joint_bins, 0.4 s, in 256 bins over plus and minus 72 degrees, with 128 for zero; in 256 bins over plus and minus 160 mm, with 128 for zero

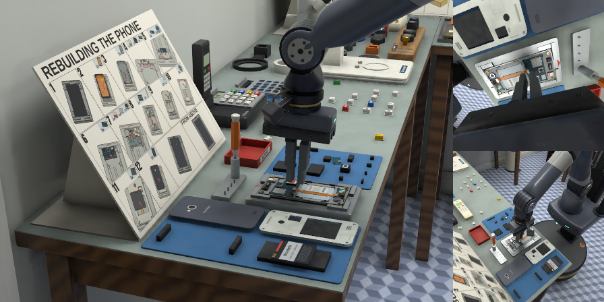R joints -4 33 90 0 55 -86, 509 29 42, 4 0 -100, 100 0 4, 8. Torso joints 380. Base. Camera 253 1055 537, 32 -86 -39, -94 -34 -2

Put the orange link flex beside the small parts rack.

128 129 128 128 127 128 42 128 128 128 128
